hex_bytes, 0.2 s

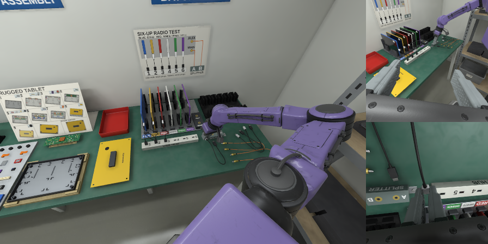R 124 651 500, -20 97 16, -91 -12 -41, 12. L -384 348 21, 62 29 73, 72 18 -67, 94. Base. Head -42 47. Camera 1535, 0 73 68, 100 0 0

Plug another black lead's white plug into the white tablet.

76E8D97CC5EC9C08A3FFF800800800800800800000800800800800800
